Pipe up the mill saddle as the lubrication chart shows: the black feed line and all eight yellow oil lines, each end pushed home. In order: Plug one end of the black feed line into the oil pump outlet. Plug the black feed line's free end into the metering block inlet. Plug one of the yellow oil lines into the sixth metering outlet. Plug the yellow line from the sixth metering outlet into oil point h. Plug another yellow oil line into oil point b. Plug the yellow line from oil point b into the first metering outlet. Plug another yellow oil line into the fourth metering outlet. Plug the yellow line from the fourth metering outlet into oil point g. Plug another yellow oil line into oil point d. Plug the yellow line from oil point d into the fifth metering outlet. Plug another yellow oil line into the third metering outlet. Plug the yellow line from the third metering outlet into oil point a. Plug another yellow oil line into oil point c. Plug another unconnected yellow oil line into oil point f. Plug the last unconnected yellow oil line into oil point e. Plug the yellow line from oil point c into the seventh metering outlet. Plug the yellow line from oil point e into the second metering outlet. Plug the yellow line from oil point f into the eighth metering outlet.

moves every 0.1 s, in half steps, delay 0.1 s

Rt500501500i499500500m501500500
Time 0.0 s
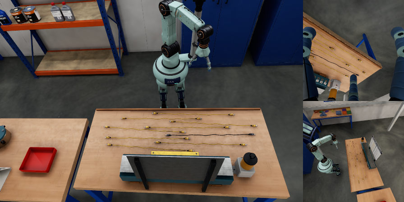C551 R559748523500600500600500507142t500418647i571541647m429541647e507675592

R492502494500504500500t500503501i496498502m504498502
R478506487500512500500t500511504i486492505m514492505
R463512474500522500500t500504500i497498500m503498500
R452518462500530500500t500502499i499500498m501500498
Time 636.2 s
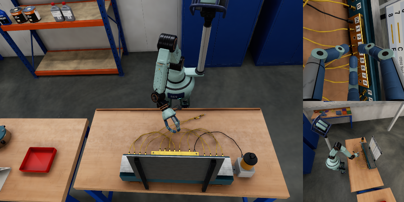C551 R510794420546550427442455432020t500482647i515509647m485509647e501689508

R548512533505464502500
R550514533504464505500
R550514533503464503500
R550512531503464503500
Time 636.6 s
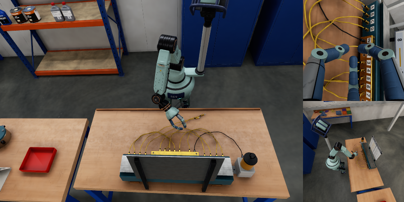C551 R521797427562554443463456418020t500482647i515509647m485509647e501690507

R549512529504464505500
R549514529502464506500
R549514529501464504500
R548514532503464503500
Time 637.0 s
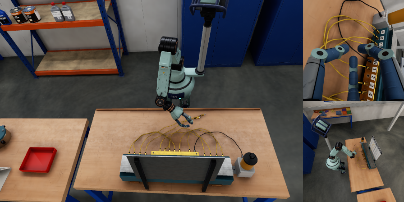C551 R532799434573557462488457411020t500482647i515509647m485509647e503691504

R550512533504464505500
R550510533504464505500
R548510532503464503500
R545516537503464503500
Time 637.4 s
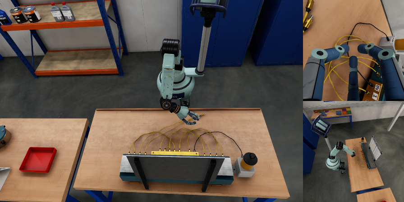C551 R543802442578560484513459410020t500482647i515509647m485509647e506693501

R542524544501464504500
R536532553501466504500
R531540561501464504500
R529542566499464503500
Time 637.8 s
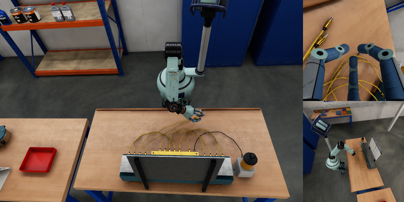C551 R552808454578563506538461416020t500482647i515509647m485509647e509695497

R529542566499466503500
R526544554501476502500
R523544539501486502500
R516540520501494502500
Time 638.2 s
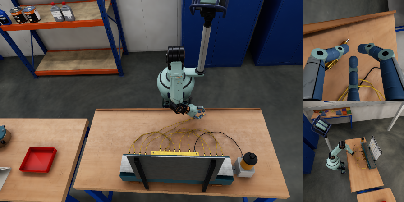C551 R557818467574564522555461426020t500482647i515509647m485509647e513699492

R508530505
R502516499
hold
hold
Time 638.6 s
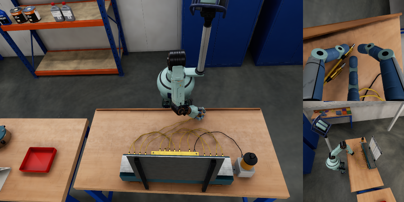C551 R559823468573564523557462427020t500482647i515509647m485509647e514703488

R504510501
R508518499
R506518498
R502510499
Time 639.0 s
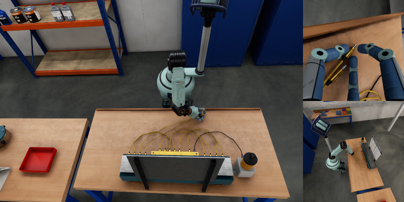C551 R560826468573564523557462427019t500482647i515509647m485509647e515704487

R500506500m499500500
Rt500497501m499500500
Rt500502501i496498500m503497500
Rt500501500i496497498m503497499
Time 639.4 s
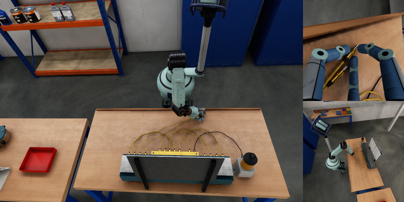C551 R560826468573564523557462427018t500484646i515509647m486509646e515705486

Rt500502499i494496497m505496498
Rt500502499i495497497m505496497
hold
R500502500m504497498
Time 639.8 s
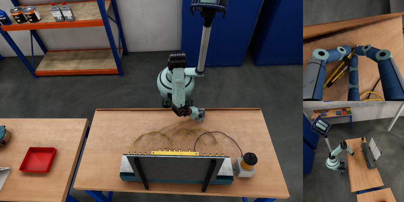C551 R560826468573564523557462427009t500487645i509505644m488508646e515705486

hold
Rm503496499
hold
hold
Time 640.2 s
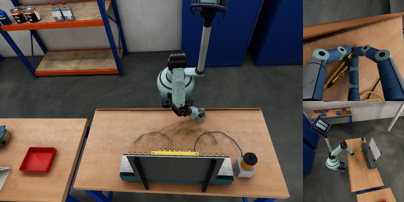C551 R560826468573564523557462427008t500487645i508505644m489508646e515705486

hold
R500496500
R500488500
R495484498499500498500m501496498
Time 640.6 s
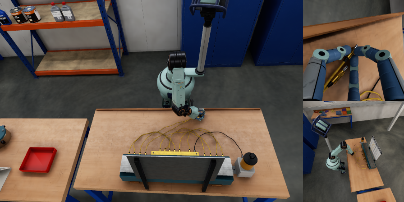C551 R560826468573564523557462427009t500486645i508505644m489508646e515705486

R485484493501496496500i501500501
R469486479504492492500m501496499
R457490471507488489500m501497499
R459496475504488488500
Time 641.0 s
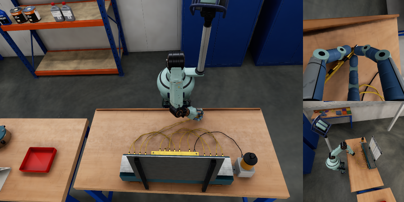C551 R555822465575561527558460429010t500486646i509505645m488507646e512705486

R468502482503492490500
R482506492
R494512500
R500512500
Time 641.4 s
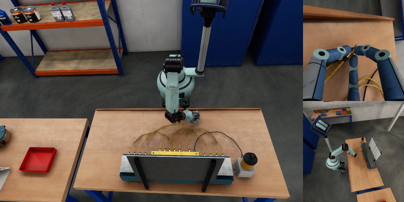C551 R550823462576556532559459431010t500486646i509505645m488507646e508710482

R500510500
R500512500
R502512499
hold
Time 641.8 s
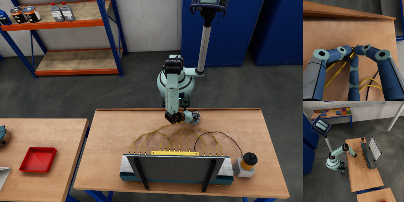C551 R549825462576556532559458431010t500487645i510505645m488509646e507712481

Rt500501500i497499499m502496499
Ri495498497m503496498
Rm504497498
R500502500t500501500i493496497m505497498
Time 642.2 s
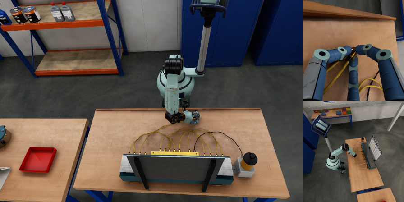C551 R550825462576556532559459431010t500487645i511506645m488507646e507712481

R501488497t500502500i493496497
R500472494
R495460487497510499500i497498498m504499498
R491458480495522498500t500502499i498499499m503500499
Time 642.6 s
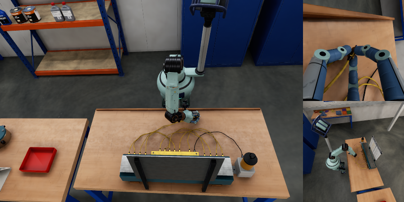C551 R549821461577556531559458431009t500487646i509505645m488506646e508710482

R486466480494528496500
R485474478494530496500
R485476476494532496500
R488478474492534496500
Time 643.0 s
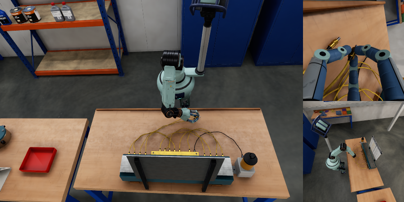C551 R547814456583555511541454422009t500487646i510505645m488507646e505704488

R488480473492534496500
R488480473492532495500
R487480471493532494500i498498499
R490480472494532496500
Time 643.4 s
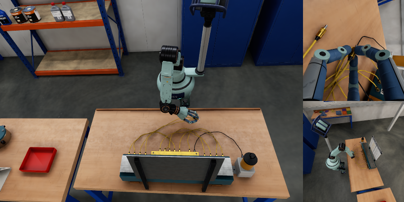C551 R544809449584552487519448417009t500487646i510505645m488507646e503699494

R490482474491532499500
R488486474490532502500
R487490475489532504500
R484492474486530507500
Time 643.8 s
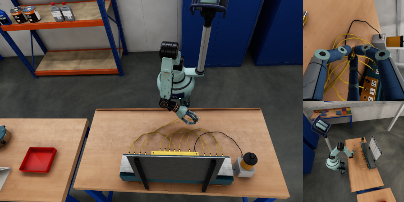C551 R541806442579550464499443418009t500487646i510505645m488507646e503695498

R485494476486530509500i497498498
R485494478486530509500t500503499i496498498
R485494478486530509500t501504498i495497497m505498498
R485496476486530509500
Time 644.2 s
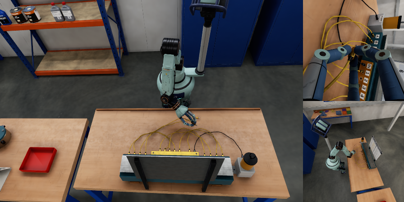C551 R538804436565550443485434426009t500487646i510505645m488507646e505692502

R485494476486530509500
R485494478486530509500m505498498
R485496476486532507500
R486496473486530507500
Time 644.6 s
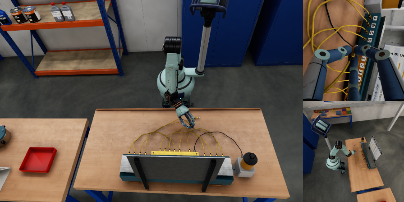C551 R534803431547547425475426438009t500487646i509504644m489507646e509691504

R485494471486530509500
R484494474486530509500
R484500474487530511500
R485504471490530512500
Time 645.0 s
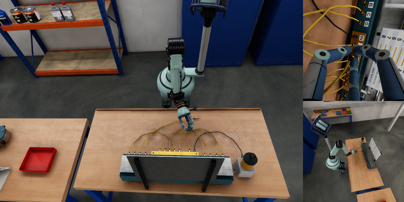C551 R529802424526541412467418452008t500487646i509504644m489507646e513692502

R487508464491530516500
R488512462494530517500
R487516460496528518500
R487518458497528520500
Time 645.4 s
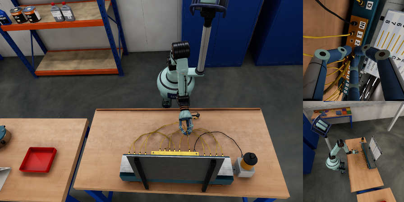C551 R525804417501538407469412464008t500487646i509504644m489508646e520695497

R486518456495530521500
R488518455494528519500
R492524454495526517500
R492528454497524516500
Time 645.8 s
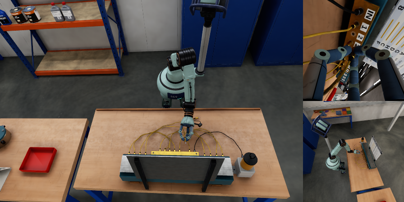C551 R522808407477533409476407473008t500487646i509504644m489508646e527703489

R493530458497516510500
R494528462
R495520470i496498499m503498499
R498512477t500502499i498500500m504496498
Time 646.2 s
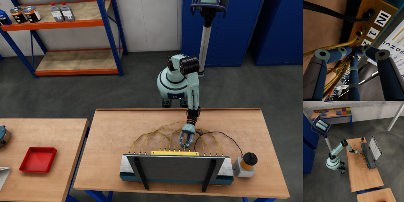C551 R520814399466530411478405476008t500487646i509504644m489508646e532712482

R500506487m504497498
hold
hold
R503500497492494490500
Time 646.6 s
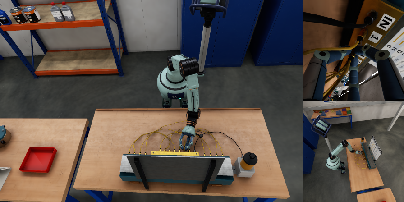C551 R520815396466530411478405476009t500487646i510505645m489507647e531714480

R504502494484488478500
R501502496482488475500
R499502498485488476500
R497502499487492483500
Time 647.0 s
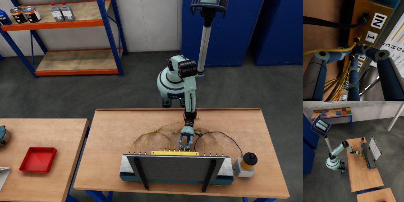C551 R520815395477525406466407484009t500487646i510505645m489507647e529716478

R495500498493496494500
R497500497
hold
hold
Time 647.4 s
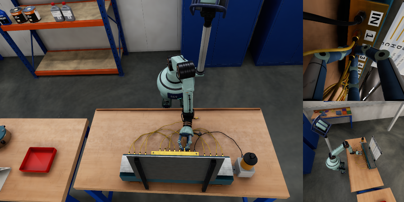C551 R520815395481522404461409487009t500487646i510505645m489507647e526718477

R497500499
hold
R497502497
hold
R499500498
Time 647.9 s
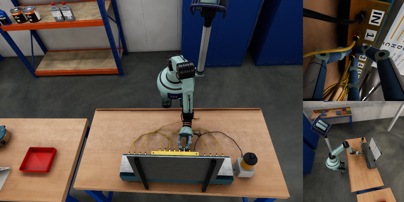C551 R519816394481522404462409487009t500487646i510505645m489507646e526718477

hold
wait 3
R500498500
R499498498
R499500496
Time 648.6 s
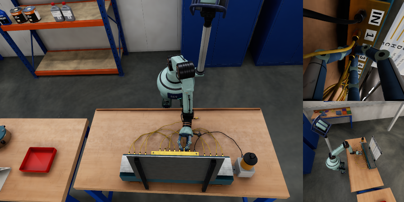C551 R519815394481522404462409487009t500487646i510505645m489507646e526718477

hold
hold
R501500497t500504499i496498498m506496497
R501500496t500505498i494497497m508495496
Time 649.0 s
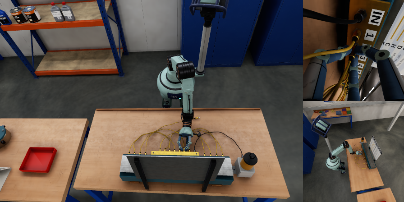C551 R519815394481522404462409487009t500487646i510505645m489507646e526718477

R500500494t500506498
R500498494t500507497i492496496m509494495
R500500494t500508497i491496496m510493494
R499500492t500509496i490495495m512493493
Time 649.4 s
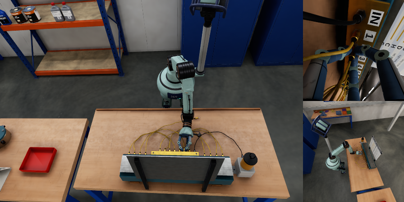C551 R519815393481522404462409487007t500488646i509504645m489507646e526718477

hold
Rm512493493
hold
hold
R499502498496498512500t500508496i492496495m511494494
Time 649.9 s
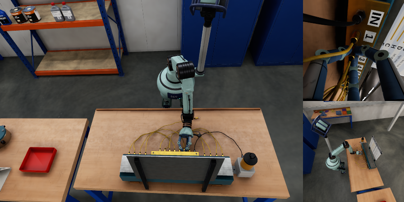C551 R519815393481522404462409487007t500488646i508504645m489507646e526718477

R500502500494494524500t500503498i498499498m505497497
R502504510494494524500t500497500i504503501m498501500
R501504521495496517500t500495501i506504502m496502501
R504504528497496514500i506504502m496502500
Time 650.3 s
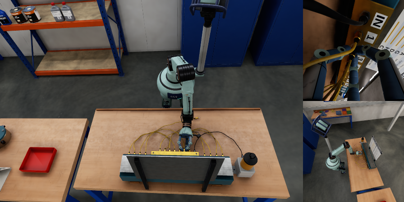C551 R519815394482516403475404489011t500485646i511506645m488507646e526721475

R503502526496498512500i504503501
R501502515
R499502504499500503500
R500500500
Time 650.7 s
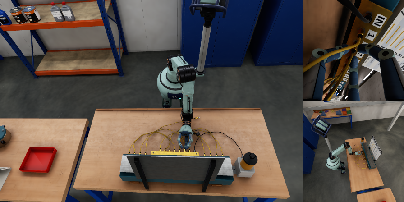C551 R520816398482513402482402491019t500483647i515509647m485509646e527722474

Ri499500500
R500500500t500506500i496497500m504498500
R498502501
R496502501t500506499i496497500m504498500
R496500501t500506500i495498500m504497500
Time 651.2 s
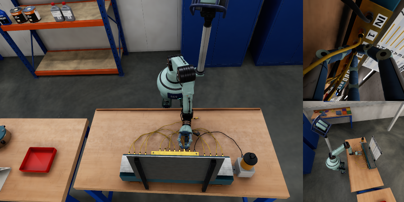C551 R519816399482513402482402491011t500488647i512507647m488508646e527722474

Rt500505500i495498500m504497500
Rt500505500i495497500m504497500
Rt500506500i495497500m504497500
R500500500t500506499i499499499m505497500
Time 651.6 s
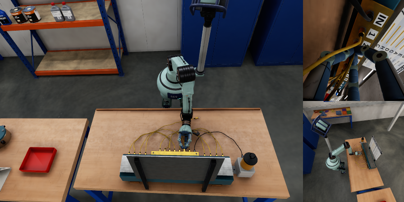C551 R519816399482513402482402491002t500493647i508505648m491505647e526722474

Rt500504499m505497500
Rt500504498i496497498m503498498
Rt500508496i491495496m507496495
Rt500511494i488493494m511493493
Rt500511494i487493493m512492493
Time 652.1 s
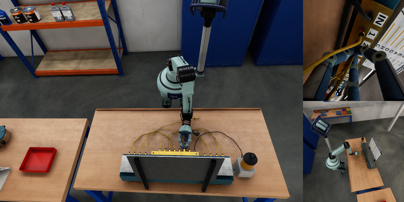C551 R519816399482513402482402491000t500494648i507504647m492505648e526722474

Ri489493493
R501500496m512492493
R502498493
R501498491
R498500488
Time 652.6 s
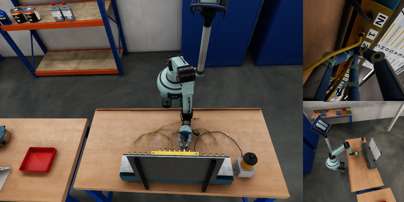C551 R519816399482513402482402491000t500495648i505504647m492505648e526722474

R497500486
R499500485
R498500484
R499500481
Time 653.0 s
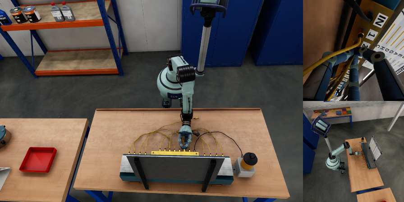C551 R519816398482513402482402491000t500495648i505503646m492505647e526723474

hold
hold
hold
R497500486
R496500482
